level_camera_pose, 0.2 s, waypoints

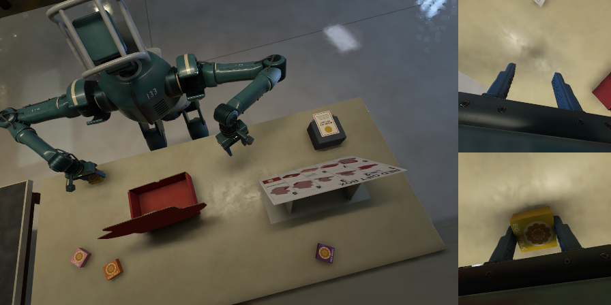R -717 948 274, 0 100 -1, -97 0 -26, 56. L -48 815 341, 10 99 -13, -80 0 -60, 60. Base. Camera 962, -9 93 37, 100 10 0
R321737319500600499403500474056 L488704335510599487420500440060 B500500500

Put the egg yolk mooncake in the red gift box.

R321732318500600499403500474052
